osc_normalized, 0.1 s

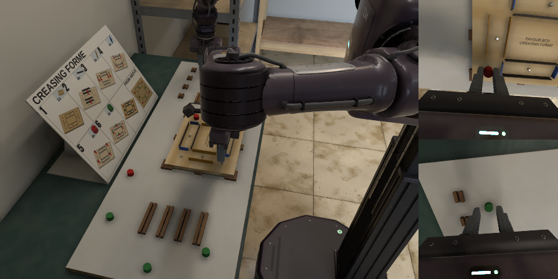R 561 -371 51, 0 0 -100, -100 0 0, 30. L 410 87 68, 0 0 -100, 0 -100 0, 17. Base. Camera 295 738 733, 16 -72 -68, -98 -22 0

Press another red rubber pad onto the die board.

[0.000, 0.000, 0.000, 0.000, 0.000, 0.000, 0.46, 0.005, 0.001, -0.018, 0.000, 0.000, 0.000, 1.00, 0.000, 0.000, 0.000]
